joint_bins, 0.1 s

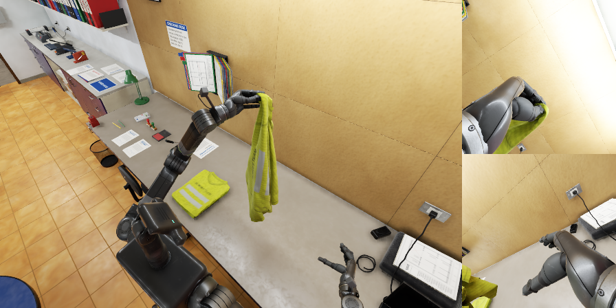R joints -22 76 16 94 148 -28 3, 477 -439 358, 41 86 -29, 91 -42 1, 96, tips 16 -12 123, 21 106 124, 4 106 125, -13 107 121, -27 103 103. L joints 110 8 -39 74 33 -66 128, 541 -25 933, 49 -85 17, -87 -50 0, 0, tips 12 -42 124, 21 -50 125, 3 -50 126, -12 -47 122, -27 -49 109. Torso joints 380. Base. Camera -106 -433 1359, 55 49 -68, 62 -78 -6

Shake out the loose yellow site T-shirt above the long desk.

143 121 117 125 119 126 134 255 128 128 128 128 128 128 128 128 128 128 128 128 128 128 128 128 128 128 128 128 128 128 0 128 128 128 128 128 128 128 128 128 128 128 128 128 128 128 128 128 128 128
